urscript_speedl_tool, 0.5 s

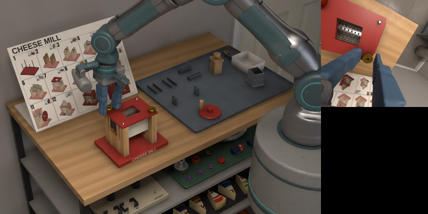R -172 1011 1367, -8 99 -6, -77 -10 -64, 34. Base. Camera 1165, 0 59 81, 100 -1 0

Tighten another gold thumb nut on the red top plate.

speedl(in_tool([0.021, -0.008, -0.001, -0.01, 0.15, -1.42]), a=5)
rq_move(159)
set_base([0.000, 0.000, 0.000])
